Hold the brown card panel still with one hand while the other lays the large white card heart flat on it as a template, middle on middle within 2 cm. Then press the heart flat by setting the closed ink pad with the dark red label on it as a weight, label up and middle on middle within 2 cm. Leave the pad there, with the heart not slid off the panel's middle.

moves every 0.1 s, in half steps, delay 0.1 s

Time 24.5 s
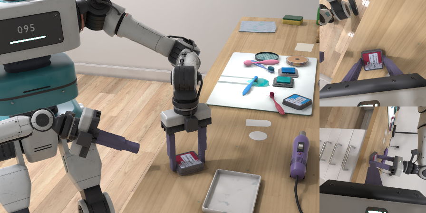C527 R476667519592540504540408502000e342645498 L511683517500600500594500535076e512627593

hold
L500504502500500500520
R500500500
hold
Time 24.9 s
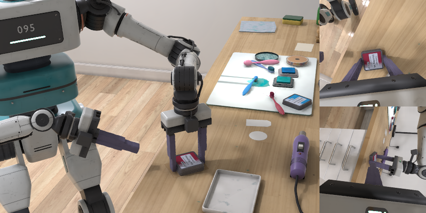C527 R476667519592540504539408502000e342645498 L511683517499600500594500535076e512627593

hold
hold
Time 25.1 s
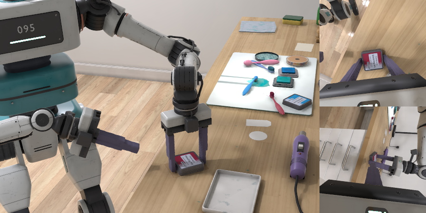C527 R476667519592540504540408502000e342645498 L511683517499600501594500535092e512628593

hold
L500482500
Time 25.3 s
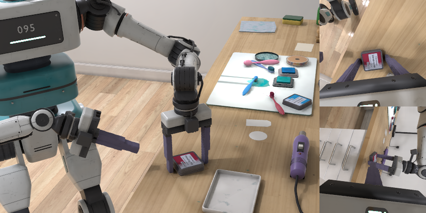C527 R476667519592540504540408502000e342645498 L511683517499600500594500535096e512628593

L500448500
L500418498e518452490
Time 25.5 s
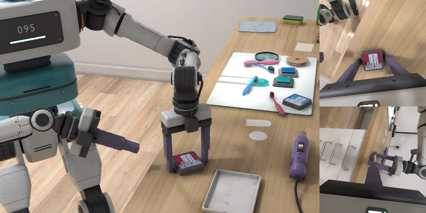C527 R476667519592540504540408502000e342645498 L511682517499600500594501535096e512627593

L500404498e525430491
L500408500e523424491
